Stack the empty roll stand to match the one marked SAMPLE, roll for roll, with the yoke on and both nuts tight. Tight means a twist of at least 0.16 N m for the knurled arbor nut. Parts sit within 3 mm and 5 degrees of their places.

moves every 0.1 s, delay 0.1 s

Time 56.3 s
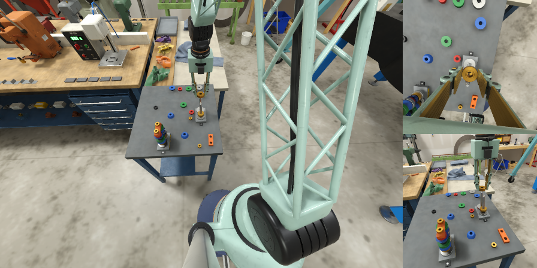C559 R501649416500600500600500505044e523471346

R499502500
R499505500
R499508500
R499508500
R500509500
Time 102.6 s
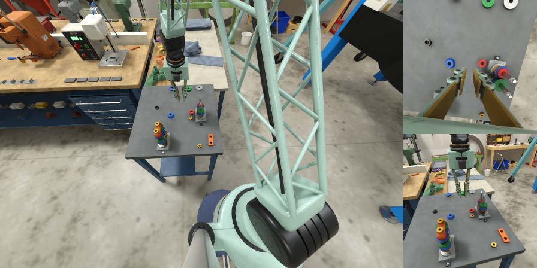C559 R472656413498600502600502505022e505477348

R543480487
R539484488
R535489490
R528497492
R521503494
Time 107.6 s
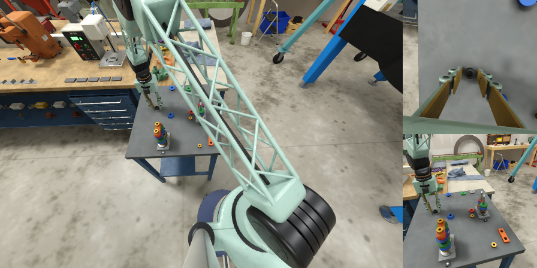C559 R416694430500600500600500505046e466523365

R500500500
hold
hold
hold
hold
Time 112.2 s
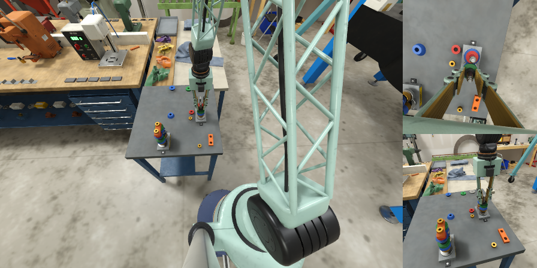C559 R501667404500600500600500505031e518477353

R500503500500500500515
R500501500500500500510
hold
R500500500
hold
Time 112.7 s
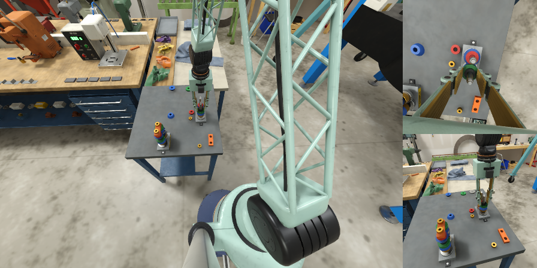C559 R501668404500600500600500505041e518478354

hold
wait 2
R500492500
R500483500
R501474500
R500471501
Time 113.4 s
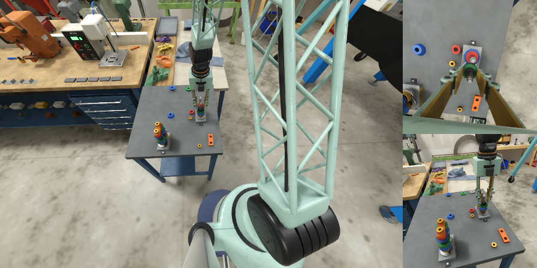C559 R501665404500600500600500505041e519476351

R500475505
R499484511
R499497524
R499506534
R499512544
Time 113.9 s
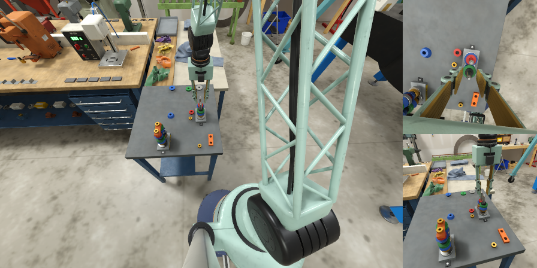C559 R501654409500600500600500505041e521471347

R499515549
R499517551
R498518551
R498518552
R498517553
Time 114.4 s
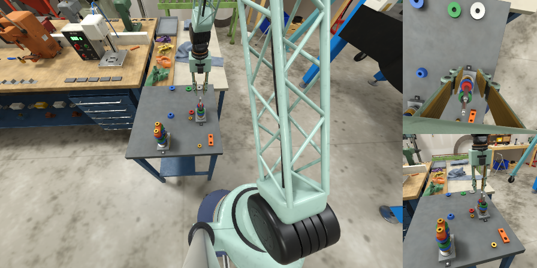C559 R500662435500600498600500505041e521487364

R498518552
R497518551
R497518552
R498518551
R499519547
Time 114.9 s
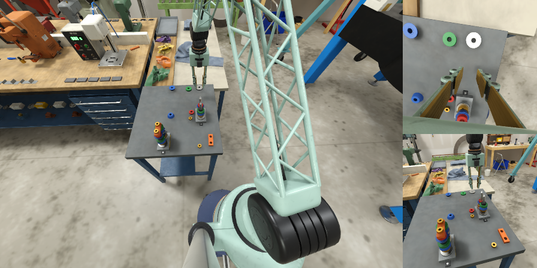C559 R499671464500600497600500505041e520507381

R499519542
R499518534
R499517524504500501531
R499514514
R500510507503500500500
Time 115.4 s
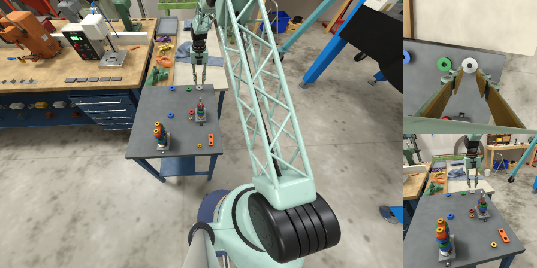C559 R499681485500600498600500505047e520528394

R500506503
hold
hold
hold
hold
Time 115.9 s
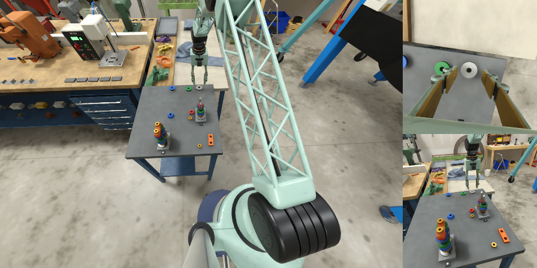C559 R499683486500600500600500505072e520529394

hold
R499508500
R498517499
R498521499
R499517500
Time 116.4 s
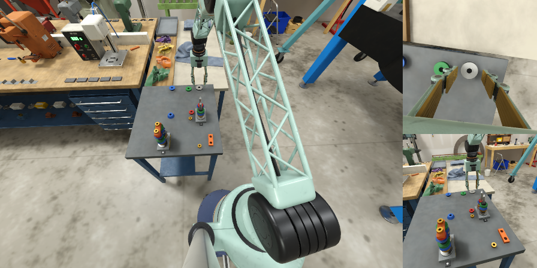C559 R498689486500600500600500505072e519532395

R500512500
R500510500
R500505500
R500501501
hold
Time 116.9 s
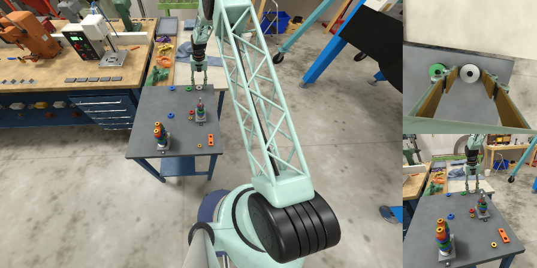C559 R498694486500600500600500505072e519535397

R500500500500500500476
hold
hold
hold
hold
hold
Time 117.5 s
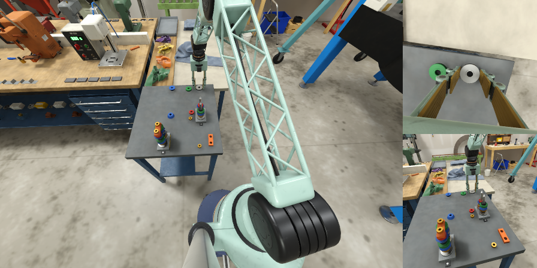C559 R498694486500600500600500505057e519535397

hold
hold
R501492498
R501483494
R501474483
R501471472
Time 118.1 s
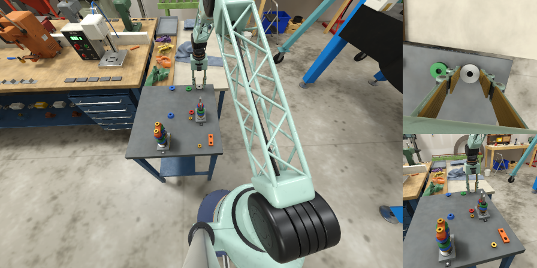C559 R498689484500600501600500505057e519528393

R501468463
R501466458
R501467455
R502467454
R503466455
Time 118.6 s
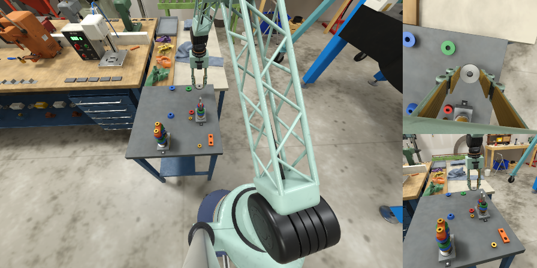C559 R499672462500600503600500505057e520502377

R503466456
R502466456
R502467455
R503468454
R503471455
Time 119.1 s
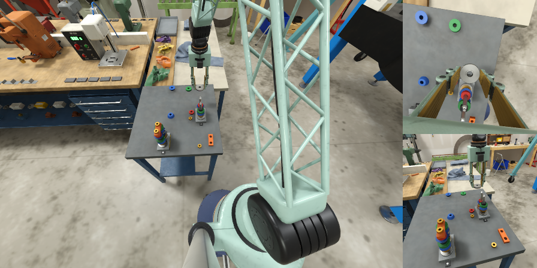C559 R500654438500600503600500505057e522479357

R501477459
R500483463
R501494471
R501504479
R501510489
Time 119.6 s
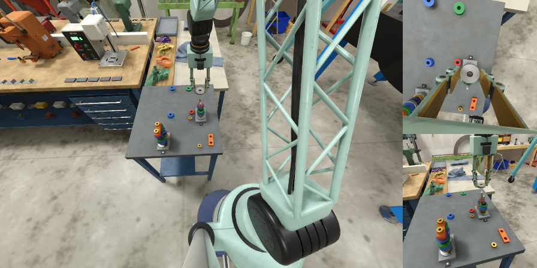C559 R500645418500600502600500505057e523469345

R500510496
hold
R500501500
hold
hold
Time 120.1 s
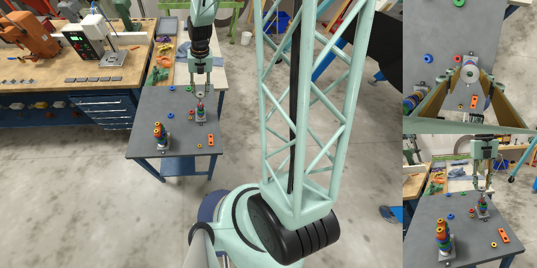C559 R500649416500600500600500505057e522471347

R500502499
R500505499
R500507500
R501507500
R501507500
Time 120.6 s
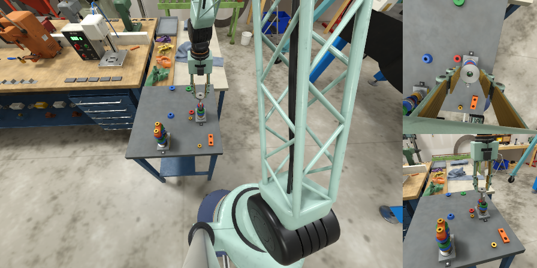C559 R500651415500600500600500505057e522472348

R500508500
R500509500
R500510500
R500514500
R499518501
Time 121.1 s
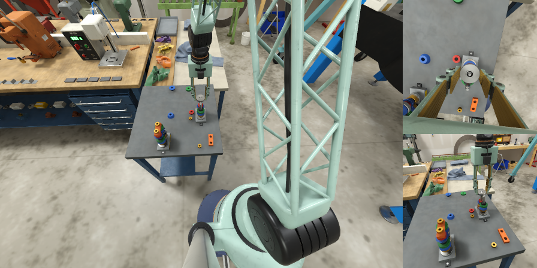C559 R501656415500600500600500505057e521475351

R500521501
R500521500
R500516500
R500511500
R500504500
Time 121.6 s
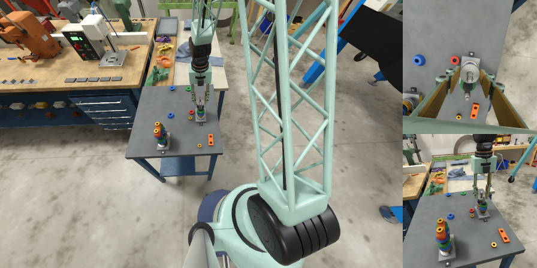C559 R500667415500600500600500505057e519481358

R500501500500500500515
R500500500500500500510
hold
hold
R500501500
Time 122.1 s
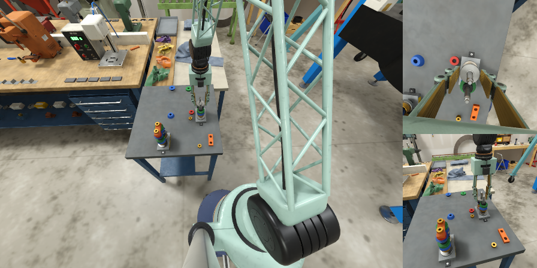C559 R500668416500600500600500505067e519482359

hold
hold
hold
R500492500
R500483500
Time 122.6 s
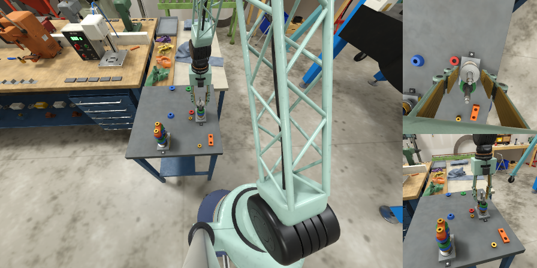C559 R500668415500600500600500505067e519482359

R500473499
R499468500
R495466499
R489468499
R475473498
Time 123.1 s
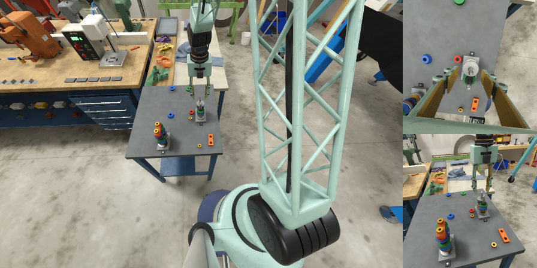C559 R498650415500600501600500505067e521471347

R462480496
R452489496
R449499496
R450513496
R454524496
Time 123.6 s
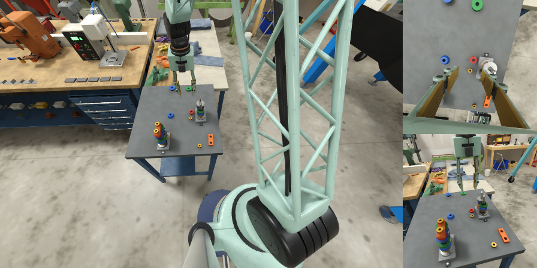C559 R476645413501600500600499505067e511471343

R460533497
R465538497
R468541498
R471542498
R475540497
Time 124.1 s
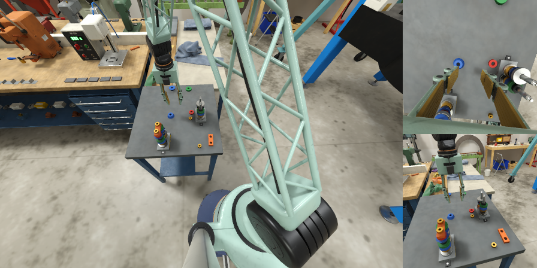C559 R456665412502600499600498505067e493485350

R478536498501500502503
R483530499501500502503
R488525499501500502503
R493518499501500502496
R497511500
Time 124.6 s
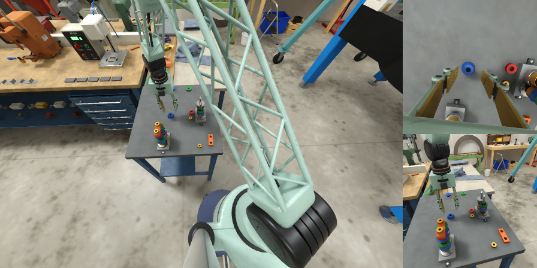C559 R446681411501600500600499505070e482498357

R499505500
R500501500
hold
hold
hold
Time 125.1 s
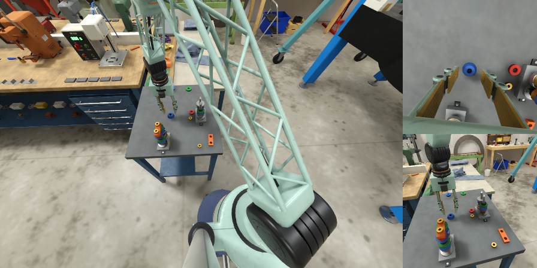C559 R446683411500600500600500505066e481499358

hold
R500509499
R499517499
R499520500
R500517499
R500513500
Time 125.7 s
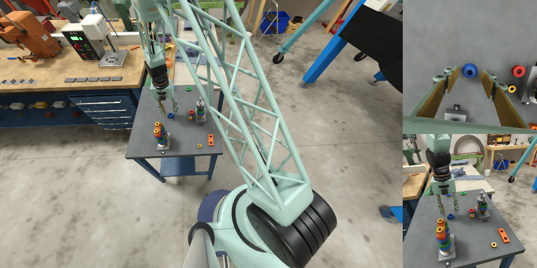C559 R445689411500600500600500505066e479503360

R500509500
R500505500
hold
R500501500
R500500500500500500480
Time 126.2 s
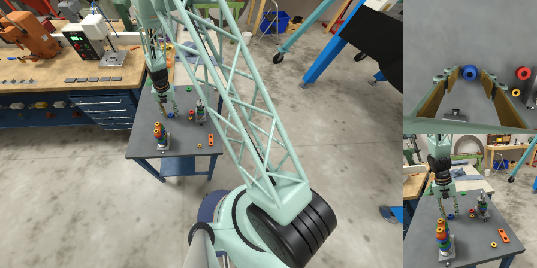C559 R445694411500600500600500505066e478507362

hold
hold
hold
hold
hold
hold
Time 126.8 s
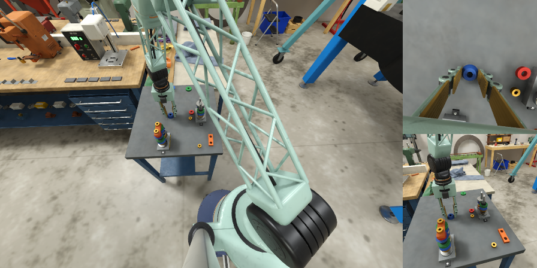C559 R445694411500600500600500505048e478507362

hold
R501493500
R504485500
R511476501
R518471502
R526465502
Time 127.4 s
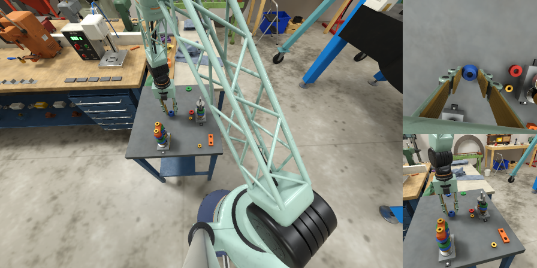C559 R450684411500600501600500505048e484499359

R530462503
R533461503
R533461504
R534461503
R534461504
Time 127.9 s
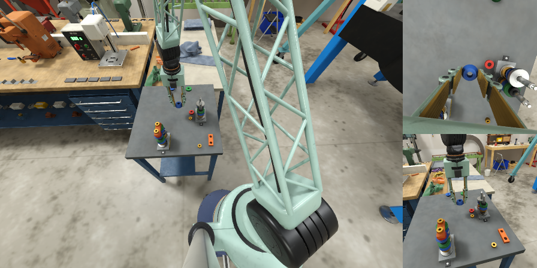C559 R466665413499600501600501505048e497485353

R535462503
R536464502
R537468503
R537474504
R535487504
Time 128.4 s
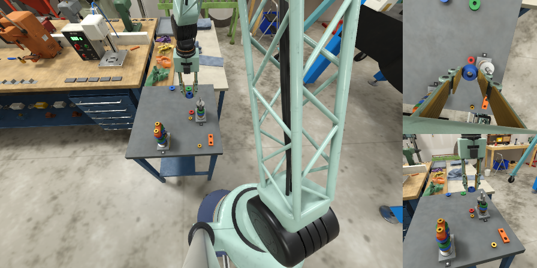C559 R486645414498600501600501505048e514471344

R532498503
R526508503
R520512502
R511511501
R505509500
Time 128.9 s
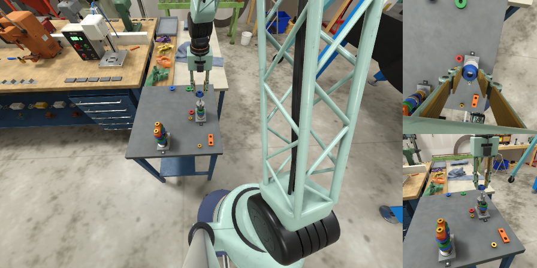C559 R500647415499600500600501505048e523469345

hold
R500501500
hold
R500500500
R500501500
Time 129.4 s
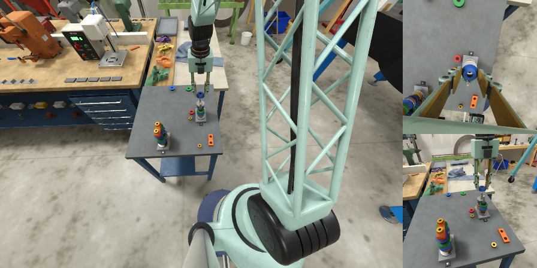C559 R501648415500600500600500505048e523470346

R500503500499500500500
R499506500
R500508501499500501500
R500508500
R500509500
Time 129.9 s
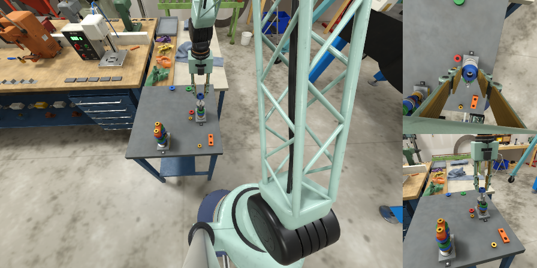C559 R500651416499600499600501505048e522473349

R499510499
R500511500
R500513500500500500497
R500518500
R500521499
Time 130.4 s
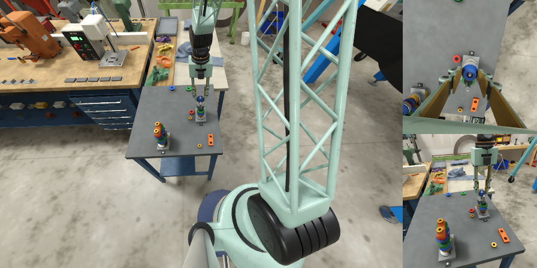C559 R500658416499600498600501505048e521475352

R500518500
R500512500
R500506499
R500503500501500500513
hold
